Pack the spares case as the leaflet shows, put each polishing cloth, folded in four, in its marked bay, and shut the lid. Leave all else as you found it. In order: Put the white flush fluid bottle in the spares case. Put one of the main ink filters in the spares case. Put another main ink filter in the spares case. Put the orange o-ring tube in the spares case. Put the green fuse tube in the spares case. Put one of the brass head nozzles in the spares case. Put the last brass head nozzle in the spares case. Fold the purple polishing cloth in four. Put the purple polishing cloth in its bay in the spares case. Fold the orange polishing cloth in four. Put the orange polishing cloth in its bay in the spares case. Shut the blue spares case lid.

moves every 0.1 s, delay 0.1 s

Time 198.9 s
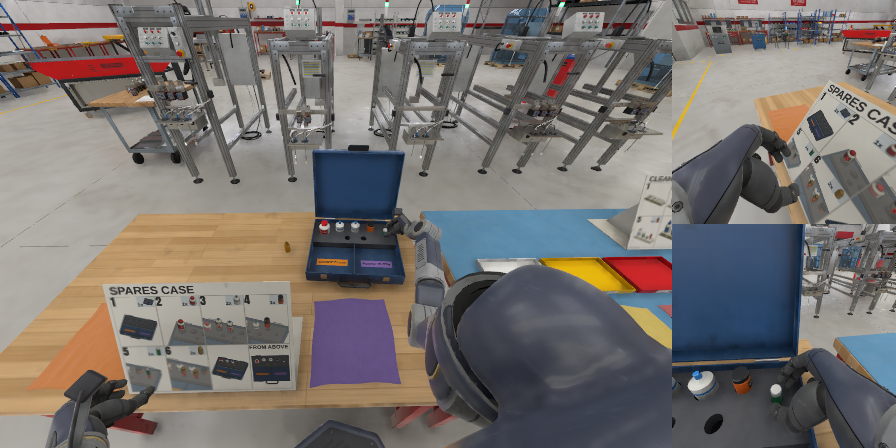C542 R555661417448581527541495591027t515526624i524568626m506568625r490541565l479540557e554626303 L409624273502582557600500496039t515480624i524426626m506426625r490460566l478461559e467632191 E468542

R502484498
R501480496
R499479494l501499501
R499486495
R499494498
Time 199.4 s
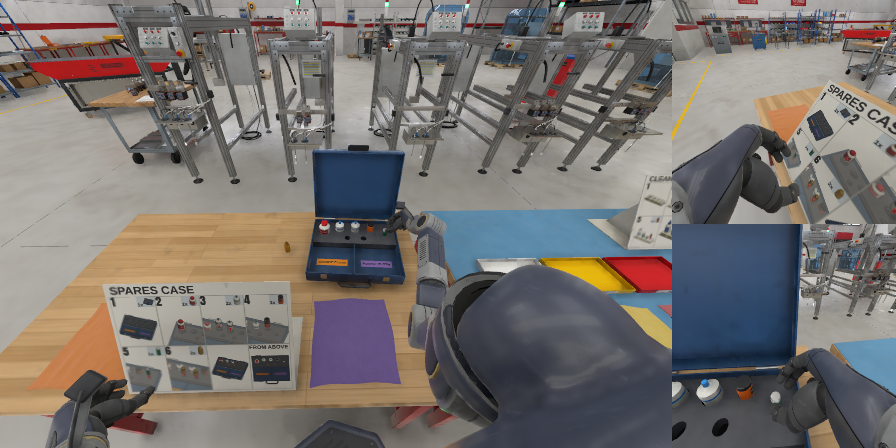C542 R555653416449581528541495591027t515526624i524568626m506568625r490540566l479539560e554626302 L409624273502582557600500496039t515480624i524426626m506426625r490460566l478461559e467632191 E468542

hold
hold
R491490490500498500500
R482481481500495500500
R476478479500494500500
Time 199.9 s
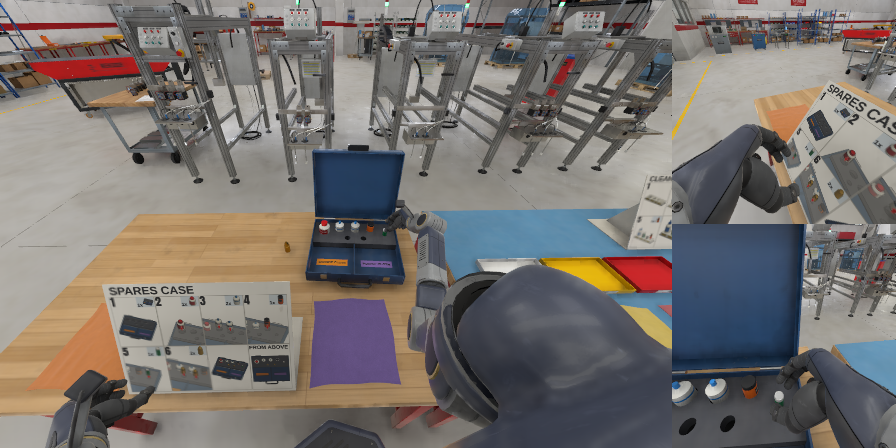C543 R552650413448581526539495592027t515526624i524568626m506568625r490540566l479539560e553627301 L409624273502582557600500496039t515480624i524426626m506426625r490460566l478461559e467632191 E468542

R473479482500494500500t500495500i500504500m500504500
R468485487500493497500t500492500i500507500m500507500
R464492491499493495500
R460495495499493494500
R457497496499492493500
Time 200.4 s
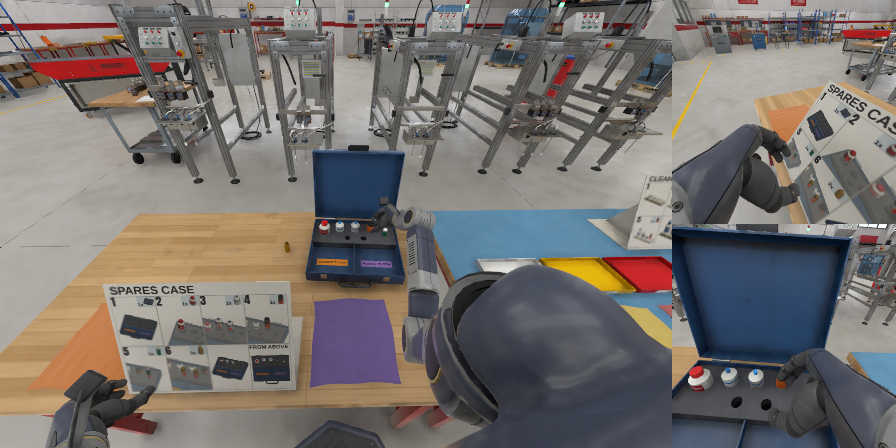C542 R535642406450584519527494596041t515519624i524575626m506575625r490540566l479539560e550629297 L409624273502582557600500496039t515480624i524426626m506426625r490460566l478461559e467632191 E468542

R457499496499493493500
R458500496499493493500
R459499496499493493500
R459499497499493493500
R459499497499493493500e495493513
